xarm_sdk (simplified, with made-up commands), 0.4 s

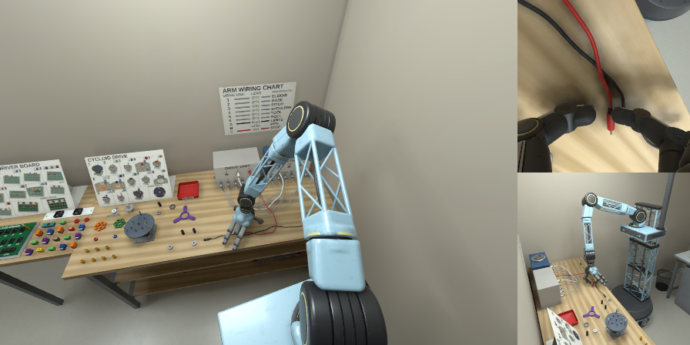R 630 64 15, 0 13 -99, -66 74 10, 19, tips 0 -22 158, 30 124 157, 0 20 160, -30 125 157. Base. Camera 17 177 1076, 67 -22 -71, -31 -95 0
arm.set_servo_cartesian([629.9, 64.3, 14.6, 174.5, 4.9, -138.9])
arm.set_gripper_position(106)
arm.move_thumb(0.0, -22.2, 158.1)
arm.move_index(30.3, 124.3, 156.7)
arm.move_middle(0.0, 20.1, 160.3)
arm.move_ring(-30.3, 124.5, 157.0)
base.move(0.0, 0.0, 0.0)

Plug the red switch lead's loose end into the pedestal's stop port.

arm.set_servo_cartesian([628.7, 68.0, 5.1, 174.0, 4.8, -139.7])
arm.move_thumb(0.0, -22.1, 158.0)
arm.move_index(30.3, 123.8, 157.2)
arm.move_middle(0.0, 19.3, 160.2)
arm.move_ring(-30.3, 124.8, 156.7)
